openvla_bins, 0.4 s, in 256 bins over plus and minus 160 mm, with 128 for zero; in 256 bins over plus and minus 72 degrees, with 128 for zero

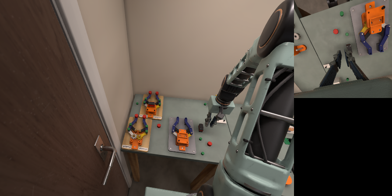R 341 138 768, 0 69 72, -99 -10 10, 15. Base. Camera 1536, 0 -69 -73

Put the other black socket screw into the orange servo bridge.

174 114 145 128 128 128 34 128 128 128
